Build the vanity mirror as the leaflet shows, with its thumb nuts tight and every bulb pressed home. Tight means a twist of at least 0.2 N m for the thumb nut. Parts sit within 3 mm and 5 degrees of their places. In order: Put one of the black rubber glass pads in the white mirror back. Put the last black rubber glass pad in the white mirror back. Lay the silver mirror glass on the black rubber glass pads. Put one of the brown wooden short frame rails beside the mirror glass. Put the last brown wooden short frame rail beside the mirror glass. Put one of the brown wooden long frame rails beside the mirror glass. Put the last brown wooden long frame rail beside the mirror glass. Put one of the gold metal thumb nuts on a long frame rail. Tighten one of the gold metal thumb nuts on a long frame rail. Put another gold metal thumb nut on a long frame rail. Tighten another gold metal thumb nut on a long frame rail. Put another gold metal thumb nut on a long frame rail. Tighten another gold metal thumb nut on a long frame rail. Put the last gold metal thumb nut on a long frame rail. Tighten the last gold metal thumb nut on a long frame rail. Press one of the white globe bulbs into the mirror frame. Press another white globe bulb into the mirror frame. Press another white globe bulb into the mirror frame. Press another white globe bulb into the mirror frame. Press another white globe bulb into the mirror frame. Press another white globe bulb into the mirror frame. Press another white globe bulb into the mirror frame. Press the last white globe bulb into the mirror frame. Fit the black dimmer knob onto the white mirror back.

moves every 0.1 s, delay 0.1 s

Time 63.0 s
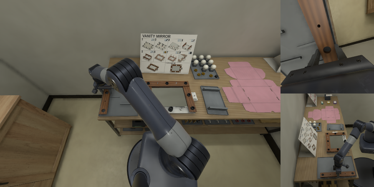C558 R435680359500600500400500499050e486575310

R501499499500500501490
R501500499500500500490
hold
hold
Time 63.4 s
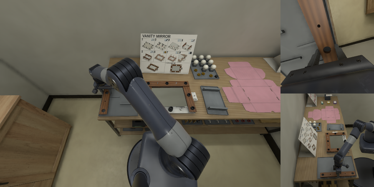C558 R435680359500600500400500499049e486574310

hold
hold
R502489499
R505477499500501500500
R515464495501505500500
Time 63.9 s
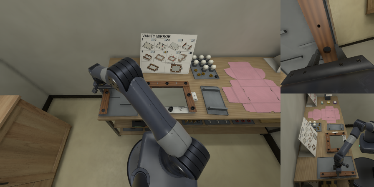C558 R436677359500600500400500499049e486574309

R527459490500509500500
R541469486500515500500
R553486483500521500500
R560496482500524500500
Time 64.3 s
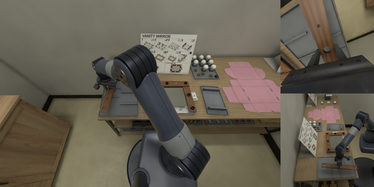C558 R450664355500600501401500517049e496559304

R562499480499524500500
R561499481499524500500
R561498482500524499500
R562497482500524499500
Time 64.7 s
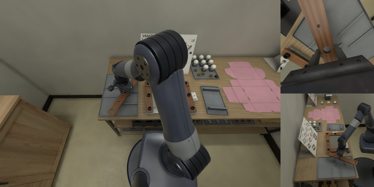C558 R476664347499600500415499552049e510546299

R561498481500524500500
R561498481500524500500
R559499482500523499500
R559500481499524499500
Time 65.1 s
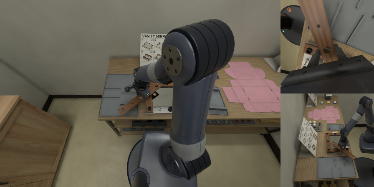C558 R503663339499600500439499579049e524538292

R560500481499524499500
R560500482500523499500
R560500482500523499500
R559499483500523499500
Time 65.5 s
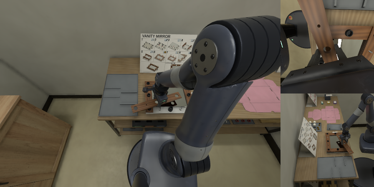C558 R529664331499600500472500596049e536534287

R555500484500521499500
R540505489500514499500
R524509494500507499500
R511507499
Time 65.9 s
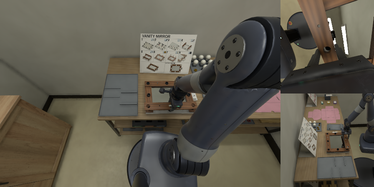C558 R549665325499600500498500600049e545533283

R504502500
R501499500500500500500
hold
hold
R500503501
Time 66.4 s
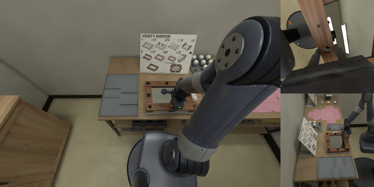C558 R551666325500600500499500600049e546533285

R501506502
R501507502
R501507500
R500508499
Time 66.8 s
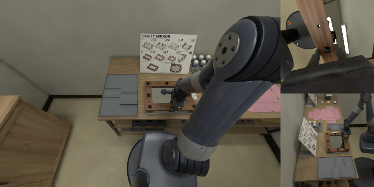C558 R551669325500600500499500600049e546534288

R500510499
R500512499
R501511500
R501506500
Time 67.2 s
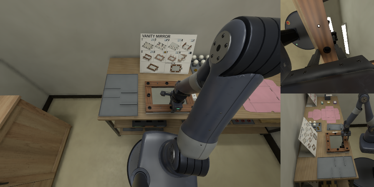C558 R551673325500600500499500600049e547537293

hold
hold
R500500499500500499514
R500500499500500499510
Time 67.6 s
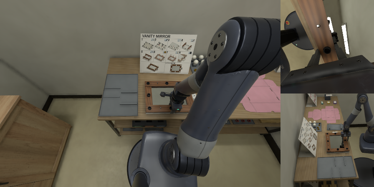C558 R551675325500600500499500600049e547538295

hold
hold
R501498500
R500492500
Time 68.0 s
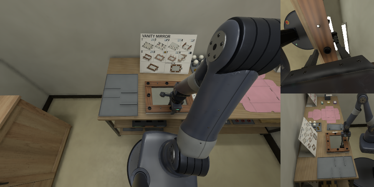C558 R551675325501600500499500600063e547538295

R500485500
R500477499
R500473499
R501476499
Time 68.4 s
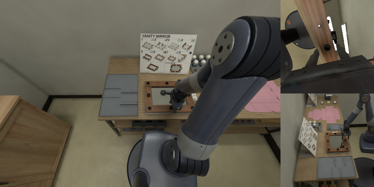C558 R551669325501600500499500600059e546534288

R501484500
R501492500
hold
hold
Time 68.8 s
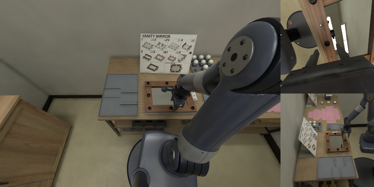C558 R551661326501600500499500600059e545532280

hold
hold
R500500500
hold
R500501500
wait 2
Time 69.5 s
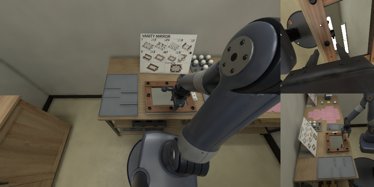C558 R551662326501600500499500600059e545532281

hold
B501497500
B503488501
B505476501
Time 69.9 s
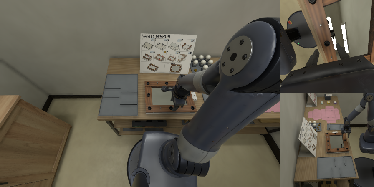C558 R551662326501600500499500600059e545532281

B508463501
R502499500 B510454500
B512447501
B513441501
